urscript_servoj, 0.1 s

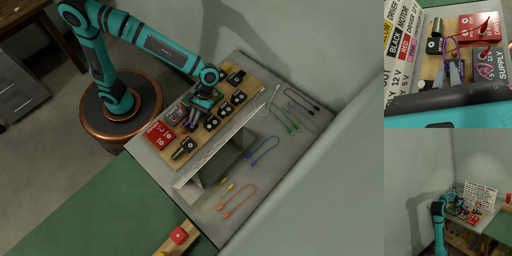R joints -38 6 112 -43 78 -62, 612 238 54, 29 -61 -74, -90 -43 0, 11. Camera 1059 23 1019, -39 18 -90, 55 84 -7
servoj([-0.6554, 0.0995, 1.9528, -0.7461, 1.3533, -1.0848])
rq_move(230)

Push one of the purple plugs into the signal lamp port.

servoj([-0.6542, 0.1029, 1.9562, -0.7465, 1.3496, -1.0819])
rq_move(255)
